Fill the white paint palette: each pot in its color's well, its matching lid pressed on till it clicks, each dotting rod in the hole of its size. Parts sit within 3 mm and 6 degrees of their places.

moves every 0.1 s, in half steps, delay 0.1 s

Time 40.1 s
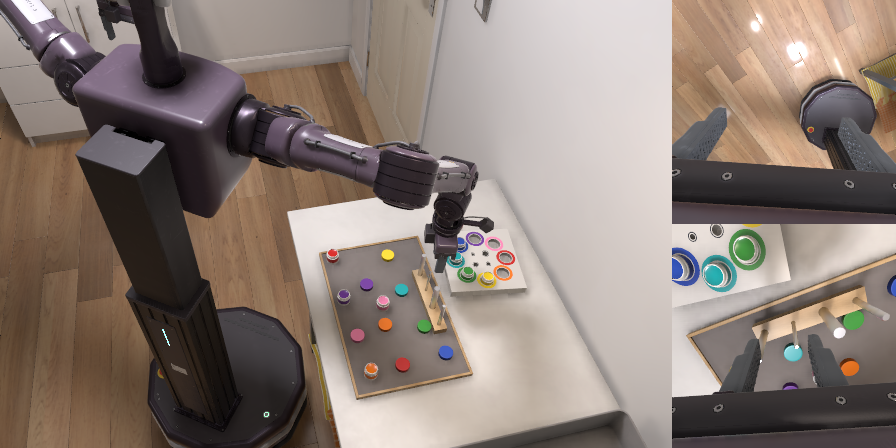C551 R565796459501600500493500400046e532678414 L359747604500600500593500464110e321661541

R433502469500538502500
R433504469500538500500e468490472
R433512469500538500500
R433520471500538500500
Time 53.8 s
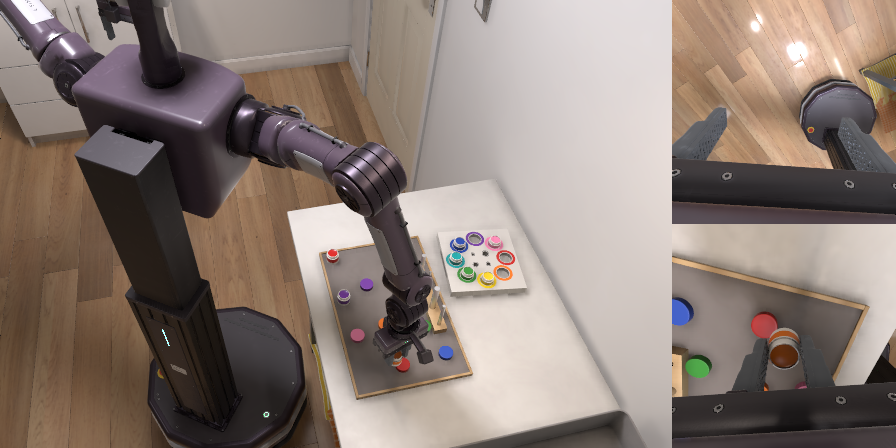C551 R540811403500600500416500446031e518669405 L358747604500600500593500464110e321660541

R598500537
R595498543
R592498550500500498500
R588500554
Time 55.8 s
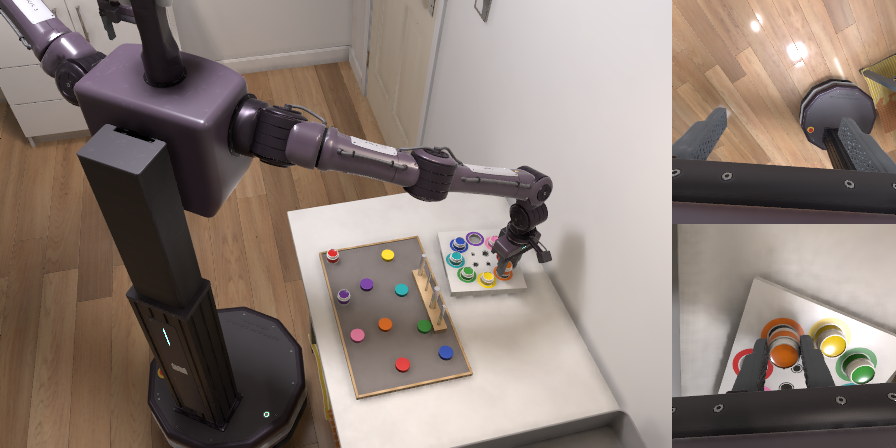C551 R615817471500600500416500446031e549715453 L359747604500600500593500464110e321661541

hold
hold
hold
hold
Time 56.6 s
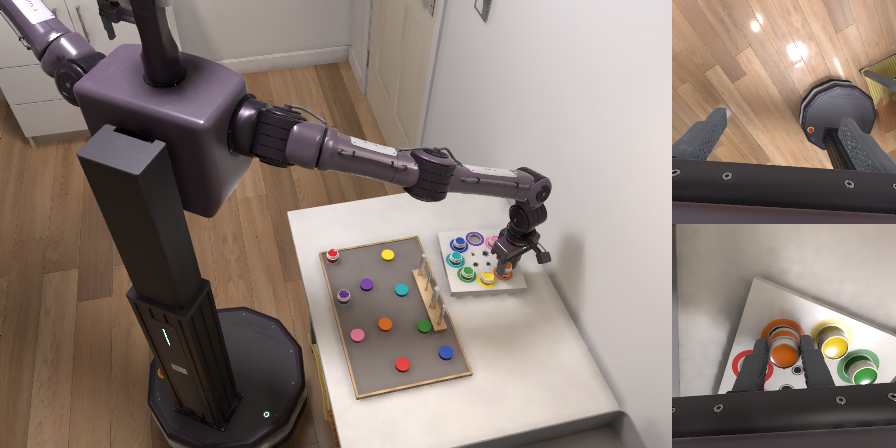C551 R614818471500600500416500446031e549715453 L359747604500600500593500464110e321661541

hold
R498500500e501498510
R498502500
R498504502
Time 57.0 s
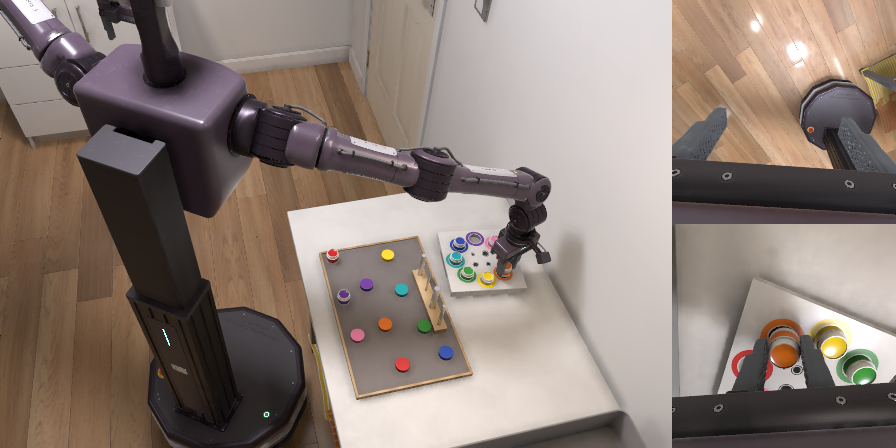C551 R614818471500600500416500446031e549715453 L359747604500600500593500464110e321661541

R496506501
R496504501
R498504500
R498506500
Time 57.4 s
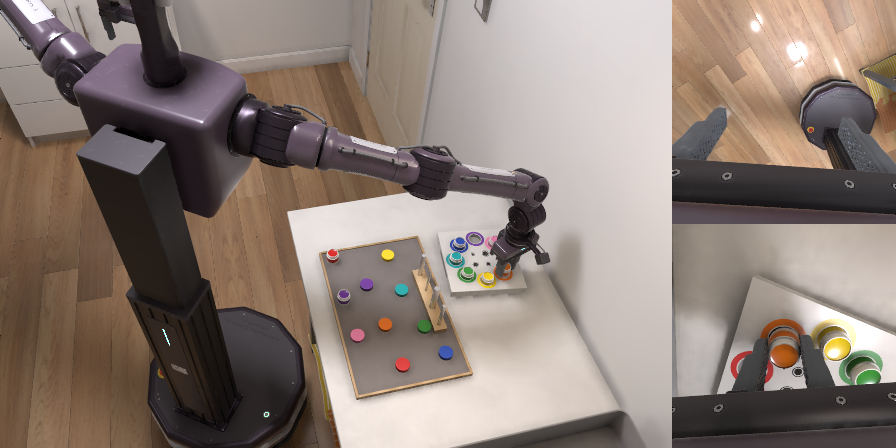C551 R614819472500600500416500446031e549716455 L359747604500600500593500464110e321661541

R498506500
R498506498
R496506499
R496504499500500500515
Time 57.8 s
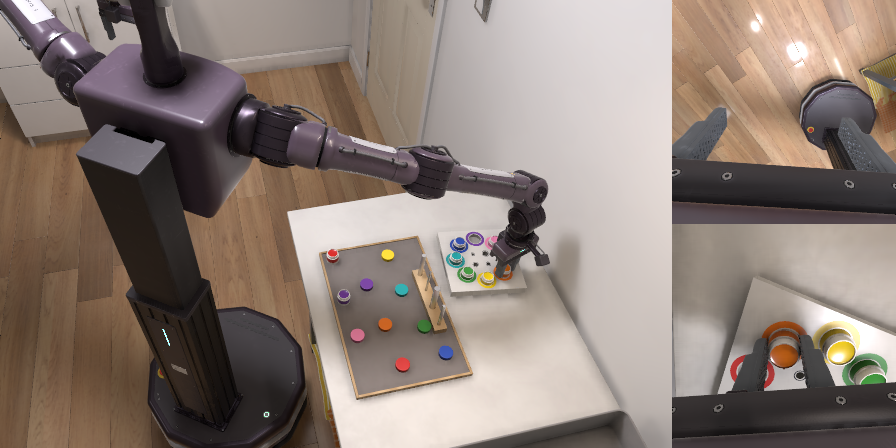C551 R615821472500600500416500446031e549718457 L359747604500600500593500464110e321661541

R496500499500500500508
hold
hold
hold
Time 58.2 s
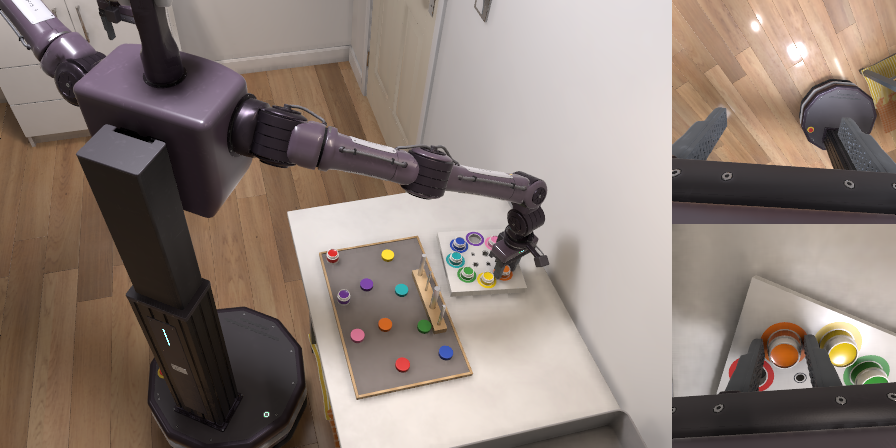C551 R615822472500600500416500446046e549718458 L359747604500600500593500464110e321661541

hold
hold
hold
R496480499
R496460499
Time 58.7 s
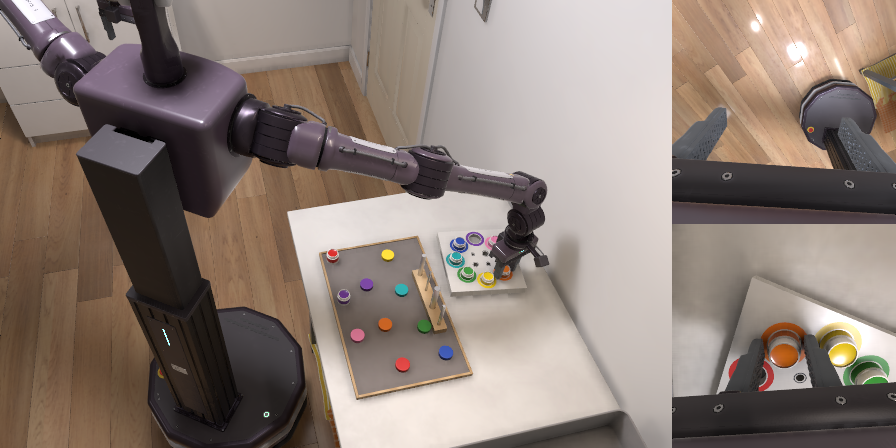C551 R615822472500600500416500446039e549718457 L359747604500600500593500464110e321661541

R491436495
R485420494500500500507
R468410488
R445412485
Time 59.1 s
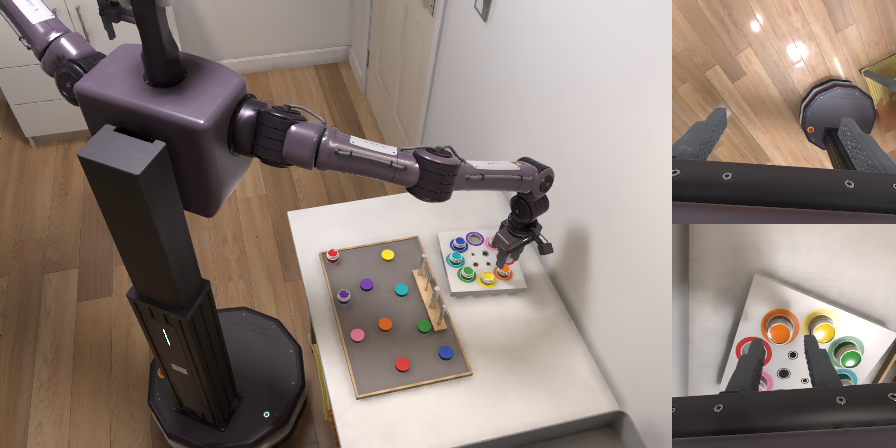C551 R613807471500600499416500446039e549709447 L359747604500600500593500464110e321661541

R421440481
R400474480
R388494477e461452427
R384500478
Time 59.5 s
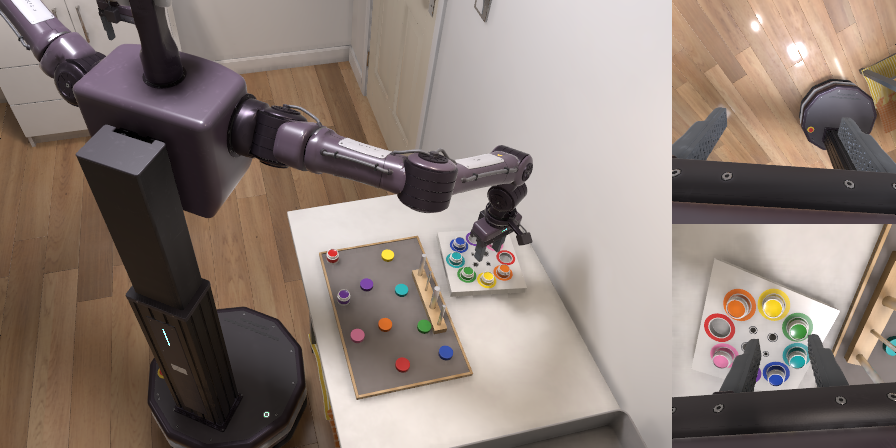C551 R595797467501600499416500446046e544694428 L359747604500600500593500464110e321661541

R384502478502500502500
R386502476
R388502475
R388502475e461474463
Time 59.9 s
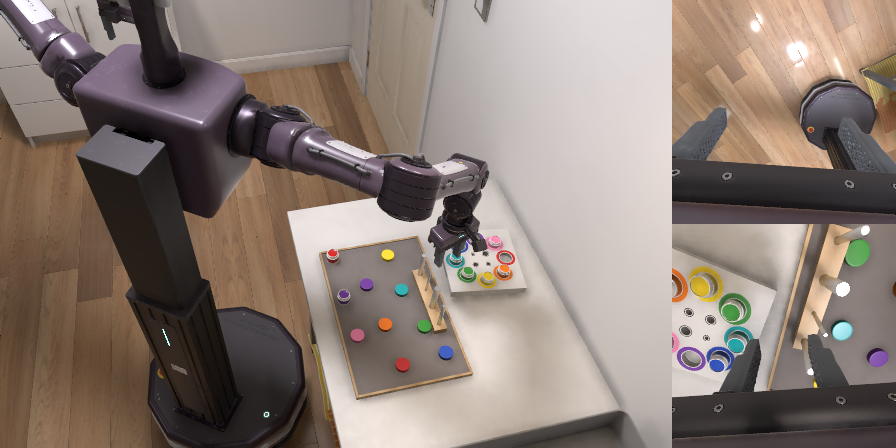C551 R570797462501600500416500446046e534685414 L359747604500600500593500464110e321661541

R388502475e459478463
R390500477
R392500477
R393500474
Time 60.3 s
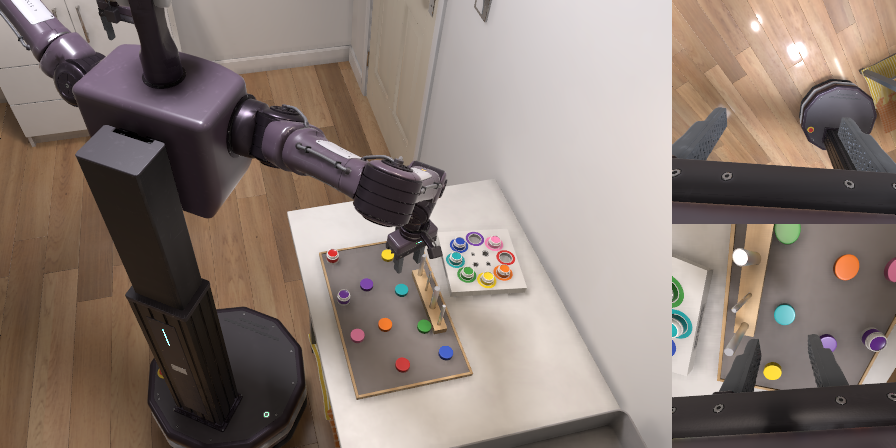C551 R545797457501600500416500446046e524679406 L359747604500600500593500464110e321661541

R393506474e467482480
R393516474e476488485
R400532478e495500497
R412548480e519518507
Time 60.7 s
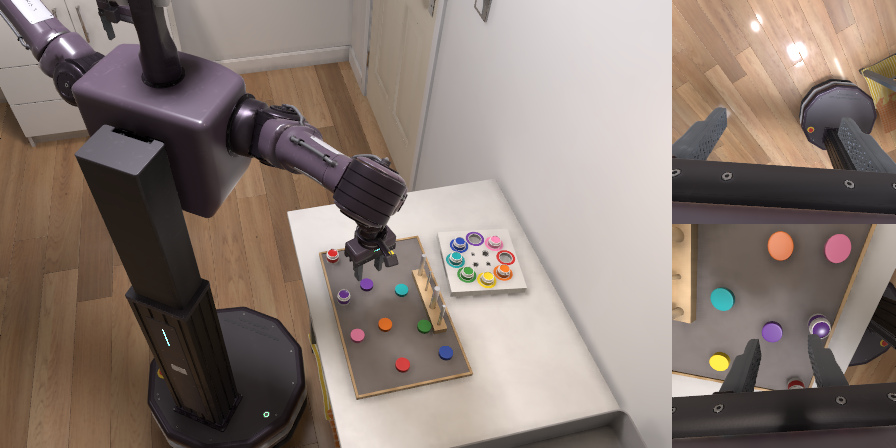C551 R522800452500600500416500446046e517674402 L358747604500600500593500464110e321660541

R440558486e536534515
R470560490e543542520
R489550493e540538523 L502498498
R497532496e534522526
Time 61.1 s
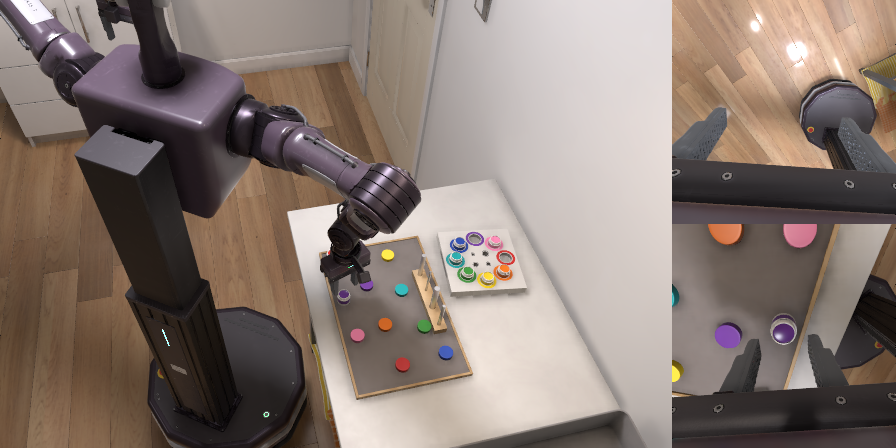C551 R511813450500600500416500446046e524681405 L358747604500600500593500464110e321661541

R500516498
hold
hold
hold
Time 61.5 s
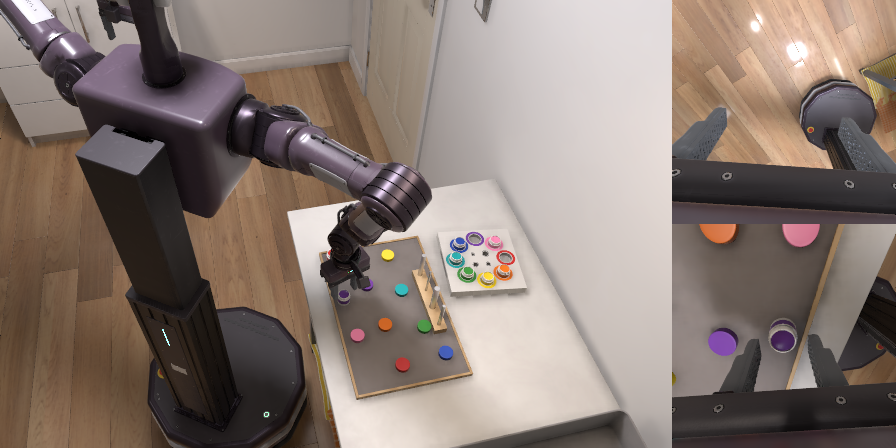C551 R511816450500600500416500446046e528684408 L359747604500600500593500464110e321661541

hold
hold
R502500498
hold
hold
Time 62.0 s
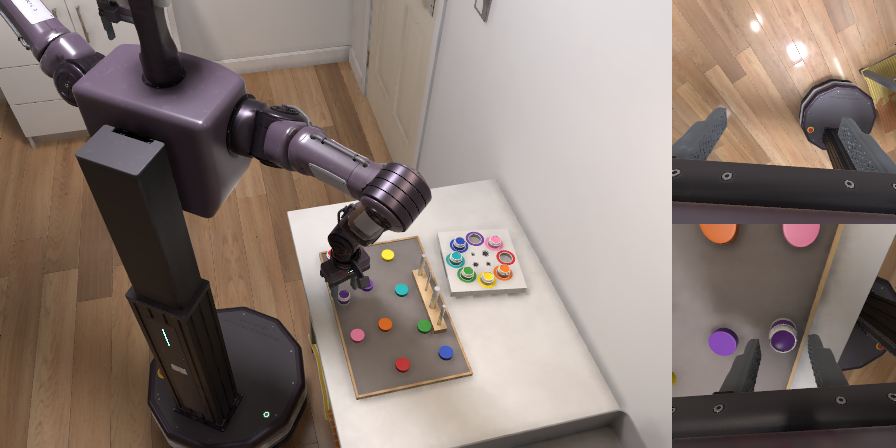C551 R511816450500600500416500446046e528683408 L359747604500600500593500464110e321661541

R500500498
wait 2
R500522502e528518526
R501542504500500500476e549532548
R501536504e540526541
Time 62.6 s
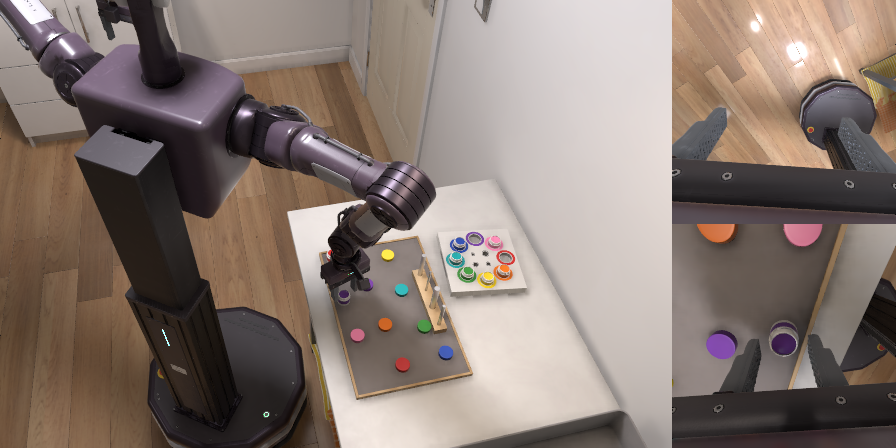C551 R511819450500600500416500446046e531685411 L358747604500600500593500464110e321661541

R502518500e522512525
R500506498
hold
hold
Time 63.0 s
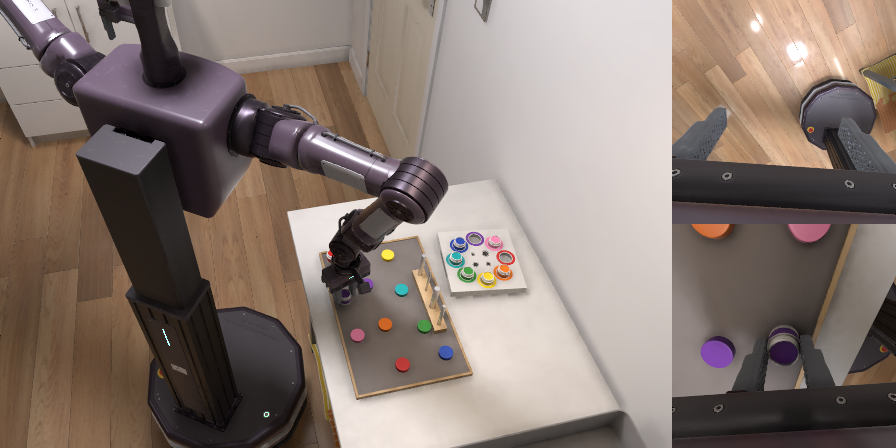C551 R511823450500600500416500446031e537688417 L359747604500600500593500464110e321661541

hold
hold
hold
hold
